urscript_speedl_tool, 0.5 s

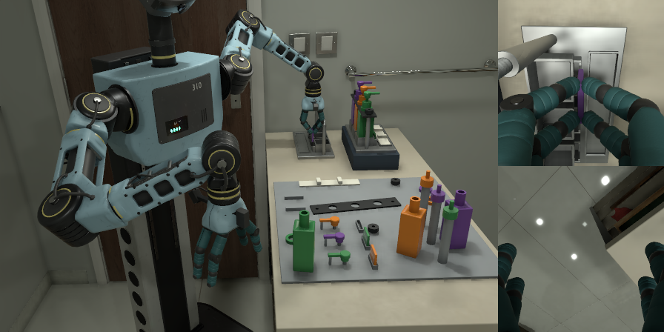R -62 532 718, 0 100 0, 65 0 76, 112, tips 19 -66 131, 19 66 131, -19 66 131, -19 -66 131. L 215 622 1635, -1 100 0, -100 -1 1, 0, tips 19 8 130, 19 -8 131, -19 -8 131, -19 8 131. Base. Camera 720, -2 43 90, 100 4 0

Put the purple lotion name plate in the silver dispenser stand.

speedl(in_tool([0.000, 0.000, 0.000, 0.00, 0.00, 0.00]), a=5) # right
rq_move(0) # right
set_thumb([0.000, 0.000, 0.000]) # right
set_index([0.000, 0.000, 0.000]) # right
set_middle([0.000, 0.000, 0.000]) # right
set_ring([0.000, 0.000, 0.000]) # right
speedl(in_tool([0.000, -0.002, 0.001, 0.00, 0.00, 0.00]), a=5) # left
rq_move(255) # left
set_thumb([0.000, 0.000, 0.000]) # left
set_index([0.000, 0.000, 0.000]) # left
set_middle([0.000, 0.000, 0.000]) # left
set_ring([0.000, 0.000, 0.000]) # left
set_base([0.000, 0.000, 0.000])
